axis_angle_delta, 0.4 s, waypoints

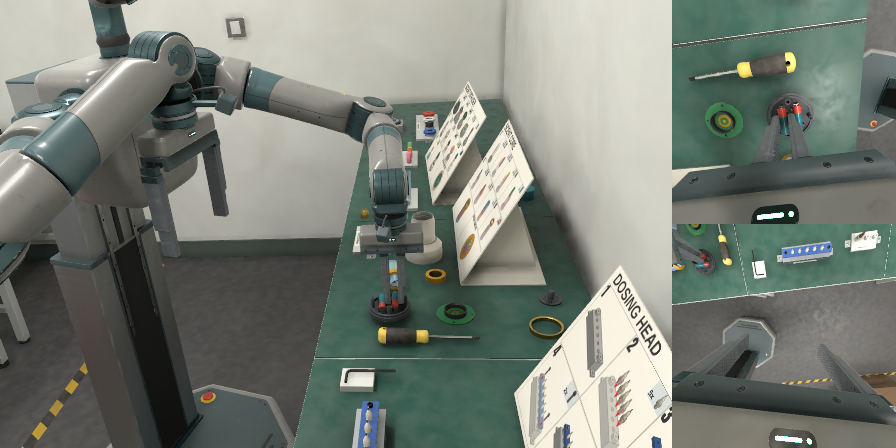R 414 -319 376, 0 0 -100, 0 -100 0, 128. L 606 51 46, 0 0 -100, -96 -29 0, 16. Base. Camera 963 -1026 780, -37 82 -44, 93 37 -9

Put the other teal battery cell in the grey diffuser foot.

right position: 0.0 0.0 0.0; rotation: -0.58 -0.80 0.11 0.1
left position: 0.1 -0.2 0.2; rotation: -0.28 0.95 -0.15 0.2; gripper: 0.0
base: 0.0 0.1 0.0
